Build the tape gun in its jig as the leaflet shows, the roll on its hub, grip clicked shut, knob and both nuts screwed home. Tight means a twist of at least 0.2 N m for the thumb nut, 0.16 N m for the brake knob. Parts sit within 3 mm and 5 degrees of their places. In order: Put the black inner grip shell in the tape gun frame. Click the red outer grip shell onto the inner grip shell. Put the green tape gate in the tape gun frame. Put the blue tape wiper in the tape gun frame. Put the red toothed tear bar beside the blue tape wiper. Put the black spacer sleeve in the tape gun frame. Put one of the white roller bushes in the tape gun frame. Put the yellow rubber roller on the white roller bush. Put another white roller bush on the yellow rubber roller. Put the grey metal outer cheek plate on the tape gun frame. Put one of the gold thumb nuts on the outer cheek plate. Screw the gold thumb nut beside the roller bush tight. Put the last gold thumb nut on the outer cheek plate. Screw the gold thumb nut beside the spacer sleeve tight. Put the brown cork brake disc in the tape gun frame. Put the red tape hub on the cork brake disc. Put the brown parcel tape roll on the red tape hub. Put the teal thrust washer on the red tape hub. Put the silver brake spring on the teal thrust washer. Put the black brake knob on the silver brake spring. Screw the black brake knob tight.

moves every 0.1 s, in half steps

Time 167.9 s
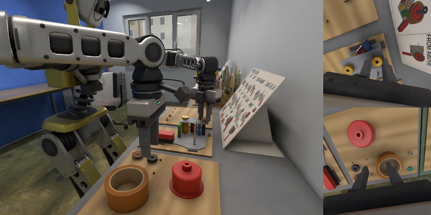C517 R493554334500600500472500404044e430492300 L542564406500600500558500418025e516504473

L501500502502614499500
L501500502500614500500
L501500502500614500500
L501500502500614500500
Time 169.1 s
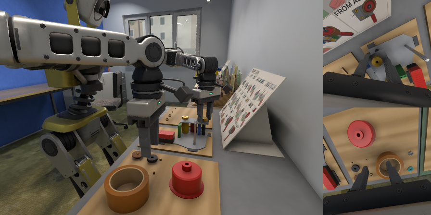C517 R493554335500600500472500404044e430492300 L542564406500600500416500445040e516503473

hold
hold
L500500500500492500500
L500500500500452500500
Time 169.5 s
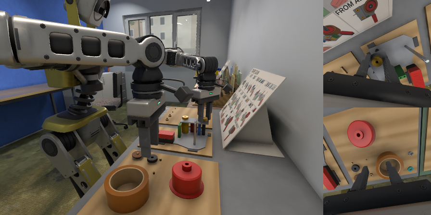C517 R493554335500600500472500404044e430492300 L542564406500600500421500439034e516503473

L500500500500410500500
L500500500500392500500
L500500500500388500500
L500500500500388500500
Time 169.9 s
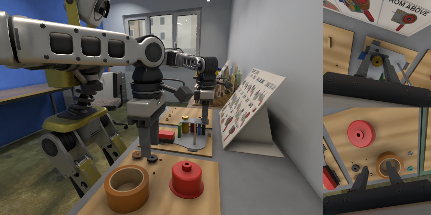C517 R493554334500600500472500404044e430492300 L542564406500600500490500401034e516504473

L500500500500388500500
L500502500500388500500
L500502500500388500500
L500500500500388500500
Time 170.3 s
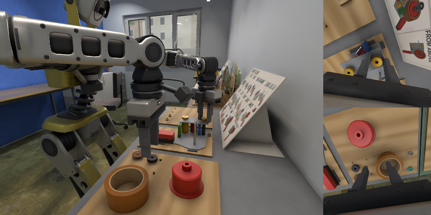C517 R493554335500600500472500404044e430492300 L542565406500600500568500427034e516505472

L500498500500386500500
L500498500500386500500
L500500500500388500500
L500502500500388500500
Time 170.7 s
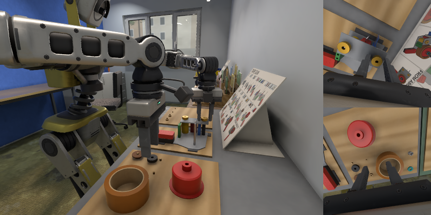C517 R493554335500600500472500404044e430492300 L542564406500600500600500504034e516505472

L500500500502388499500
L500500500502388499500
L499500498500388500500
L499500498500388500500
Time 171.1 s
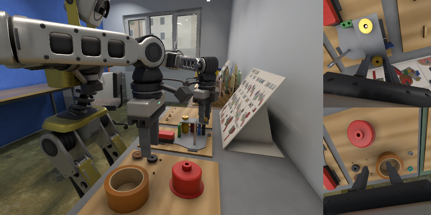C517 R493554334500600500472500404044e430492300 L542564405500600500571500571034e516507472

L500500500500388500500
L500500500500388500500
L500500500500388500500
L500500500500388500500
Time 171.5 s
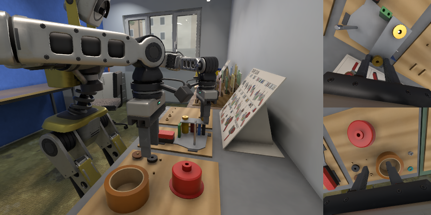C517 R493554335500600500472500404044e430492300 L542564405499600500483500598034e515508472

L500500500500388500500
L500500500500388500500
L500500500502388499500
L500500500500388500500
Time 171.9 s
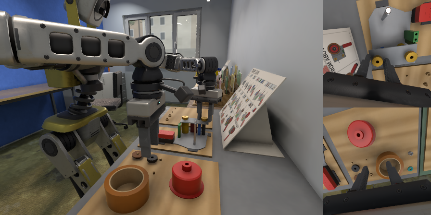C517 R493554335500600500472500404044e430492300 L542564406500600500420500560034e515510472

L499500498500394500500
L500500500501424502500
L500500500500458500466
L500500500500482500500
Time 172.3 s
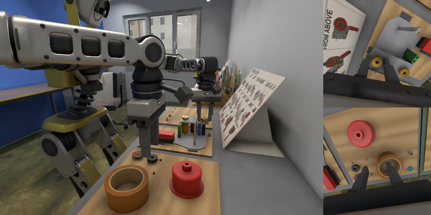C517 R493554334500600500472500404044e430492300 L542564405500600500400500505025e515511472

L500500500500494500500
hold
L500500500500508500500
L500500500500550500500
